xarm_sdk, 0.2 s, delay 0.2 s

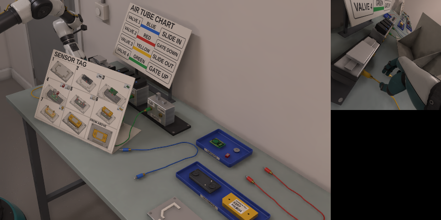R 387 -550 931, 2 -4 -100, -78 -63 1, 27, tips 15 25 124, 24 68 126, 6 68 125, -10 40 66, -21 39 60. Base. Camera -1374 -918 1858, 84 -2 -54, 0 -100 4
arm.set_servo_cartesian([386.6, -550.0, 930.6, 179.4, -2.2, -50.9])
arm.set_gripper_position(243)
arm.move_thumb(14.7, 25.4, 124.0)
arm.move_index(23.8, 67.9, 125.7)
arm.move_middle(6.5, 67.9, 125.2)
arm.move_ring(-10.0, 40.4, 65.8)
arm.move_little(-21.1, 39.5, 59.8)
base.move(0.0, 0.0, 0.0)

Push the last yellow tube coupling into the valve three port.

arm.set_servo_cartesian([391.6, -547.5, 908.7, 180.1, -1.6, -50.6])
arm.set_gripper_position(245)
arm.move_thumb(14.8, 24.8, 124.1)
arm.move_middle(6.6, 68.5, 125.1)
arm.move_ring(-10.0, 40.4, 65.6)
arm.move_little(-21.2, 39.5, 59.4)
base.move(0.1, 0.0, 0.0)
